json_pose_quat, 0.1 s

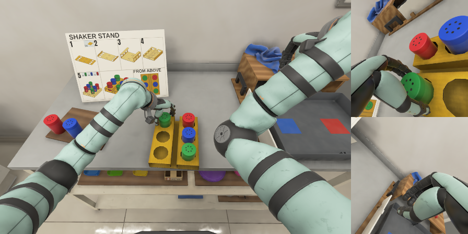R 513 -292 1133, 14 -1 -99, 99 -5 14, 12, tips 13 27 104, 17 52 106, 3 52 105. L 551 41 884, 0 0 -100, -65 76 0, 63, tips 13 -1 105, 17 -77 105, 4 -77 105. Base. Head 0 42. Camera 141 0 1367, 65 0 -76, 0 -100 0
{"right": {"position": [0.513, -0.292, 1.133], "rotation": [0.051, 0.725, 0.686, 0.045], "gripper": 0.012, "thumb": [0.013, 0.027, 0.104], "index": [0.017, 0.052, 0.106], "middle": [0.003, 0.052, 0.105]}, "left": {"position": [0.551, 0.041, 0.884], "rotation": [0.000, -0.348, 0.937, -0.002], "gripper": 0.063, "thumb": [0.013, -0.001, 0.105], "index": [0.017, -0.077, 0.105], "middle": [0.004, -0.077, 0.105]}, "base": [0.000, 0.000, 0.000], "head": [-0.001, 0.733]}

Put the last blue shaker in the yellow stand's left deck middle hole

{"right": {"position": [0.514, -0.292, 1.133], "gripper": 0.013, "thumb": [0.013, 0.026, 0.104], "index": [0.017, 0.052, 0.105]}, "left": {"position": [0.552, 0.041, 0.896], "middle": [0.004, -0.078, 0.105]}}
